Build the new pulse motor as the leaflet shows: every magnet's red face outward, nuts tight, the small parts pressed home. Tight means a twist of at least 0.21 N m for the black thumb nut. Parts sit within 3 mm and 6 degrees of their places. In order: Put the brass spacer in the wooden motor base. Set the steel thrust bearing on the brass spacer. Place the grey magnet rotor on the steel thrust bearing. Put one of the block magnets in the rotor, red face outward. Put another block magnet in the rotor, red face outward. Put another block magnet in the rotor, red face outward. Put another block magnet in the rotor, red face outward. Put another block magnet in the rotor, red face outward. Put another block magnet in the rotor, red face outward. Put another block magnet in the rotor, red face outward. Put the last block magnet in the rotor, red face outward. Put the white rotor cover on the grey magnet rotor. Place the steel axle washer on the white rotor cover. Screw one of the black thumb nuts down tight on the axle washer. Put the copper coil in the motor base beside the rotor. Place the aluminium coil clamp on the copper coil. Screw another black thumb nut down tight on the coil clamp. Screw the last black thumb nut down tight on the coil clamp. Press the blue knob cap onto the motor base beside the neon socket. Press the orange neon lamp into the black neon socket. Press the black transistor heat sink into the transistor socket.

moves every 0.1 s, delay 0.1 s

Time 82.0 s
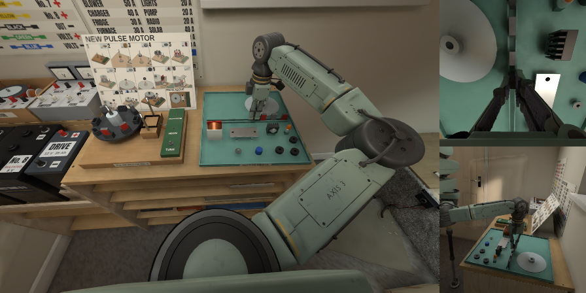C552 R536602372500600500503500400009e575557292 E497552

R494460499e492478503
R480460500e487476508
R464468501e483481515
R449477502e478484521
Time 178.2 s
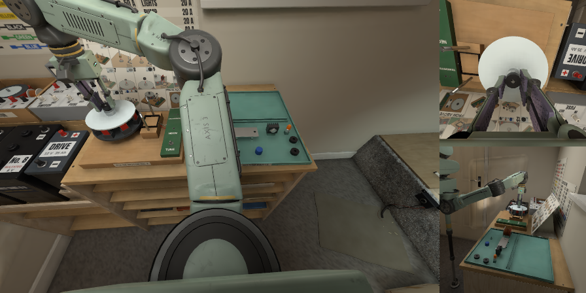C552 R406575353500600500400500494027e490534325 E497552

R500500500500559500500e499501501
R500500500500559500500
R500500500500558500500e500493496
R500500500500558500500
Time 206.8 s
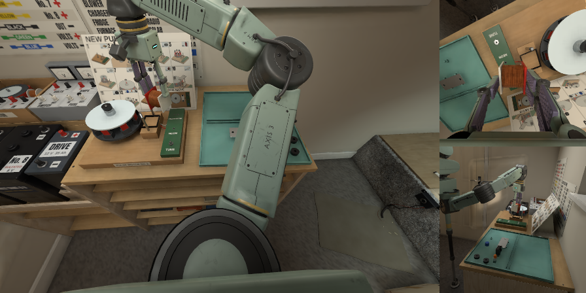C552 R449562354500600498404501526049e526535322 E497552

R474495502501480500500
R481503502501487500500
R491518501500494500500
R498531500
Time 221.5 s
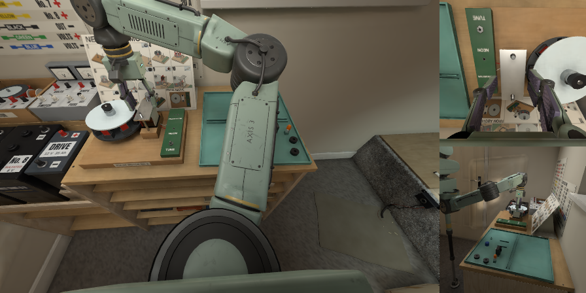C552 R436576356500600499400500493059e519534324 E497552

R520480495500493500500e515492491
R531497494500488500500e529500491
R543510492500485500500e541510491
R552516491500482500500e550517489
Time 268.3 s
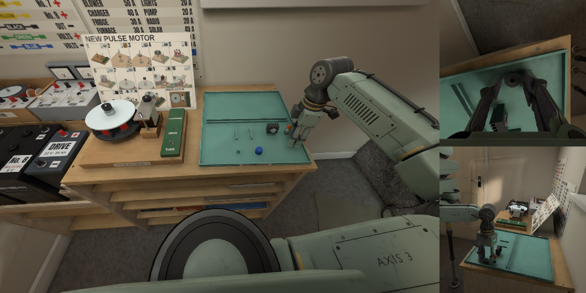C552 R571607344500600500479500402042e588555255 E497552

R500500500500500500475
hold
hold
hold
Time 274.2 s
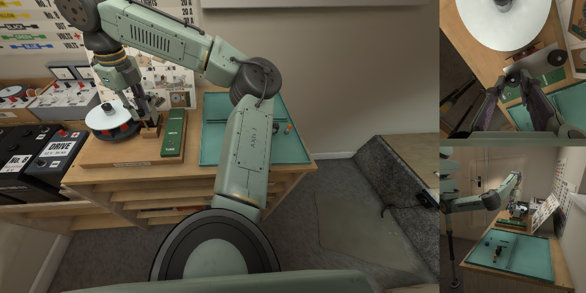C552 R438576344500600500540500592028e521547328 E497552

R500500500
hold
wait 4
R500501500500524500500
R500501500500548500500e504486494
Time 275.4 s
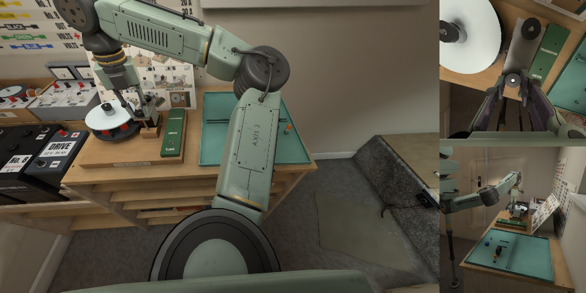C552 R437576344500600500596500526028e522540326 E497552

R499501501500558500500e501484492
R499501501500559500500e499493497
R499501501500558499500e498502502
R500502501500557500500
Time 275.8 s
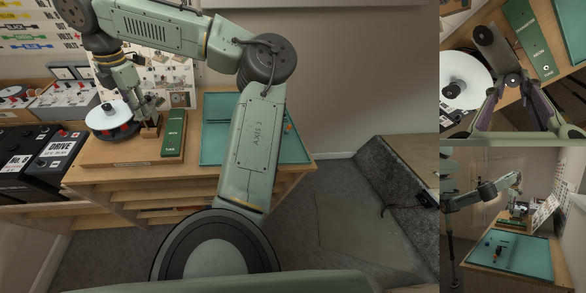C552 R437576344500600500582500442028e522534323 E497552

R500502501500557500500e499501500
R500502502500557499500
R500501502500559500500e498503502
R500501501500557500500
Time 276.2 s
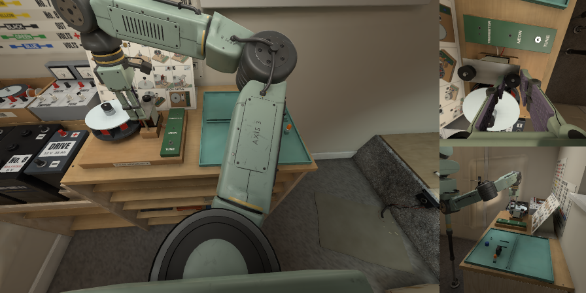C552 R436576344500600500509500400028e522533323 E497552

R500501501500558500500e499502502
R500501501500557500500e500502501
R500501501500558500500e500503501
R501501501500557500500
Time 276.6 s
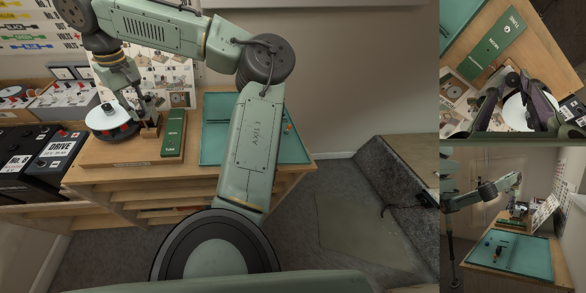C552 R436576345500600500430500429028e522534323 E497552

R501501501500558500500e502500500
R501502500500558500500e502501500
R500501500500558500500e501501500
R500501500500558500500e501503501
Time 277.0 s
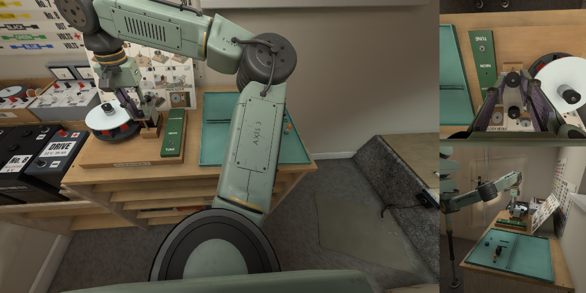C552 R437576345500600500400500509028e522534323 E497552

R500501500500557500500e502501500
R500501500500557500500e501500500
R500502500500557500500e503498498
R500502499501553500500
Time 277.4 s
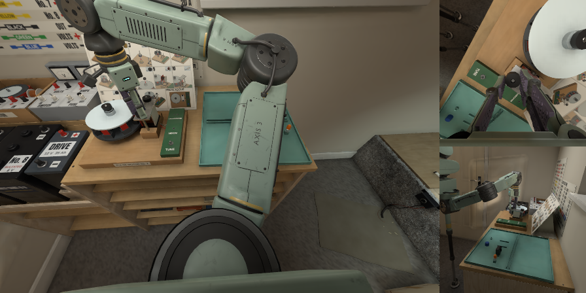C552 R437576345500600500442500582028e523534323 E497552

R500502500501533500500
R500502500500512500500
hold
hold
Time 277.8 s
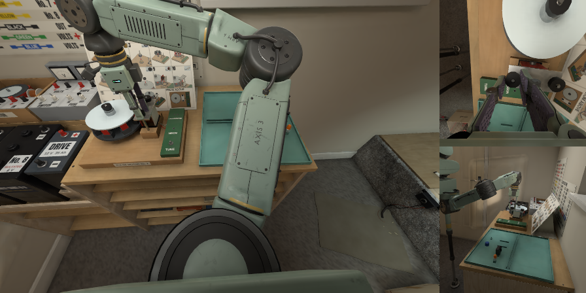C552 R438576344500600500480500598028e523532321 E497552

R500500500500500500500
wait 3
R500500500500500500515
R500500500500500500508
hold
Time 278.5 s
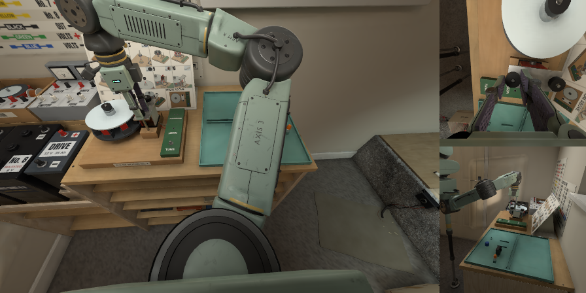C552 R438576344500600500481500598032e523531321 E497552

hold
R500500500500498500500
R499501500500479500500
R498501501500456500500
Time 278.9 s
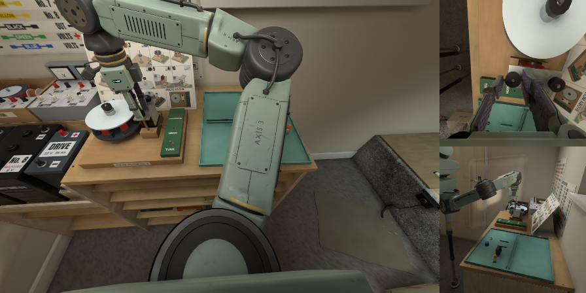C552 R438576344500600500476500597036e523531321 E497552

R498501501500445500500e496519510
R499500500500443500500
R500500500500442500500e497517508
R500501501500442500500
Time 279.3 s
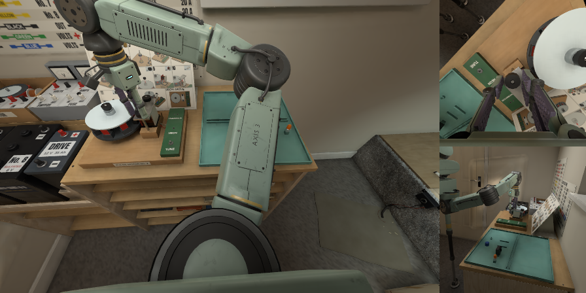C552 R437576344500600500413500548036e522539326 E497552

R500501501500443500500e499503502
R500500500500442500500e500500500
R501499500501442500500e501498499
R500501500500443500500e499500500
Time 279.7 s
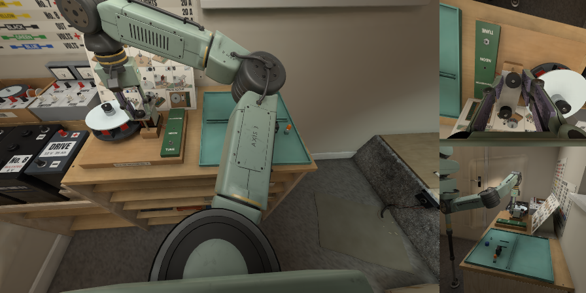C552 R437576345500600500407500464036e521543327 E497552

R500500500500442500500e499499500
R500500500500442500500e499501501
R500500500500443500500e500499500
R499501500500442500500e499499500
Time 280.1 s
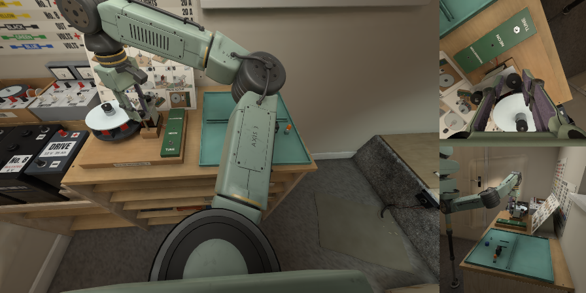C552 R437576345500600500467500406036e521543327 E497552

R499500500501443500500e499502501
R500500500500442500500e500498499
R500500500500442500500e500498499
R500500499500442500500e500498499
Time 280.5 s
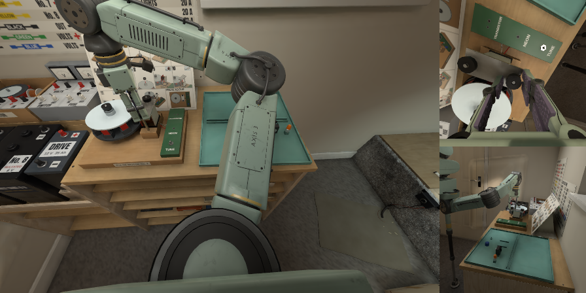C552 R437576345500600500551500414036e521543327 E497552

R499500499500442500500e498504502
R499500499500443500500e500499500
R500500500500443500500e500500500
R501500500500444500500e501501500
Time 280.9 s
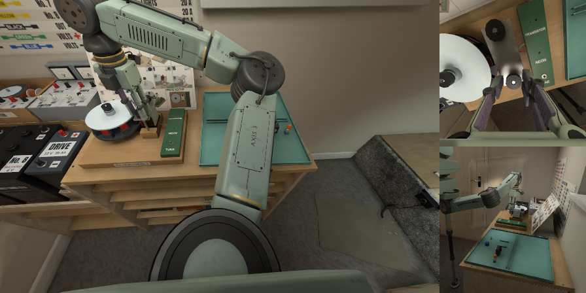C552 R437576344500600500599500485036e521543327 E497552

R500500500500443500500e500503501
R499500500500443500481e501498499
R499500499500461500500e503492496
R500500500500485500500
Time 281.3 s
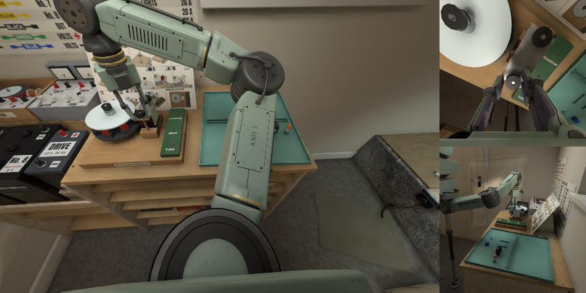C552 R436576344500600500578500562031e521543327 E497552

hold
R500500500500500500500
hold
R500500500500502500500
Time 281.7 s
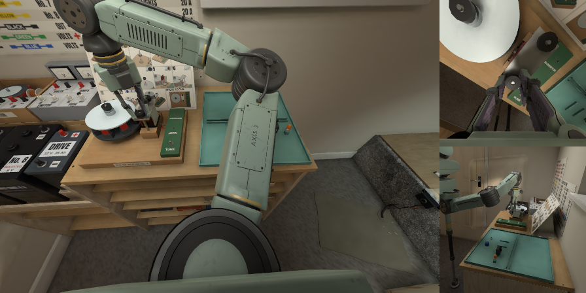C552 R437576344500600500575500567027e521541327 E497552

R500500500500520500500
R500500500500543500500e503486493
R500500500500555500500
R500500500500558500500e503482491
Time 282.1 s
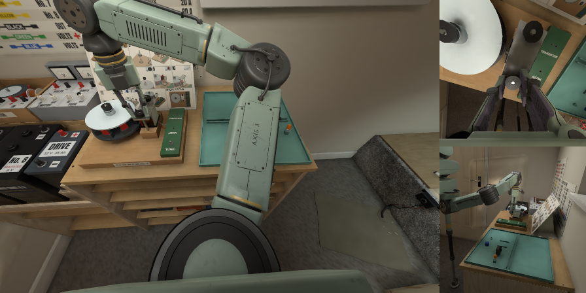C552 R437576344500600500596500529026e522539325 E497552

R500500500500558500500e501491496
R499500500500558500500e500499500
R499500500500559500500e500501500
R499500500501559500500e500499499
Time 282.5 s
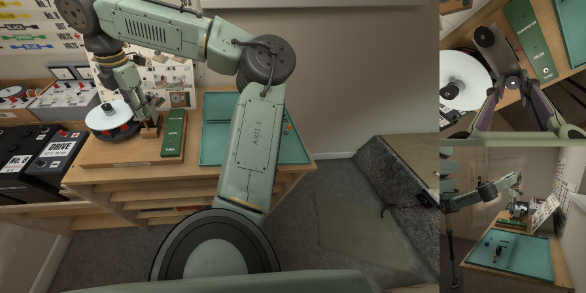C552 R437577345500600500583500445026e522535323 E497552

R499500500500558500500e500499499
R499500500500558500500e500502501
R499500500501559500500
R499500500500558500500e499502502
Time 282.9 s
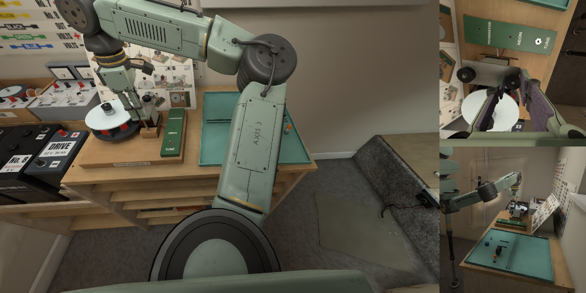C552 R437576344500600500510500400026e522535323 E497552

R499500500500558500500
R499500500501559500500e499501501
R499499501501559500500e499501500
R499499501500558500500e499501500
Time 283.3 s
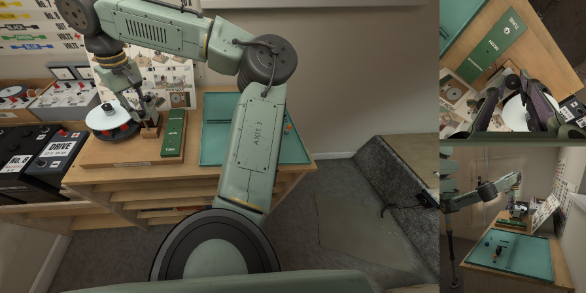C552 R437577344500600500429500430026e523535323 E497552

R499500501501558500500e500497499
R499500501501557500500e500499500
R499500502500558500500e499502501
R499500502500558500500e499500500
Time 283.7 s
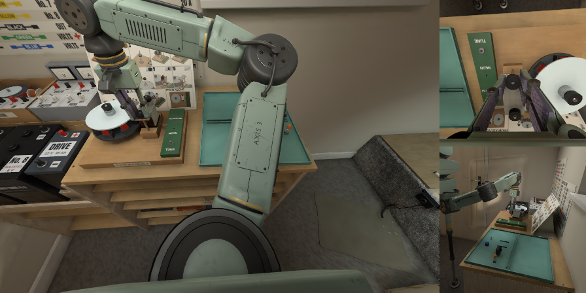C552 R437577344500600500400500509026e523534323 E497552

R499500502501560500500e499502501
R499500501501559500500
R500500501500560500500
R500500501500557500500e499495498
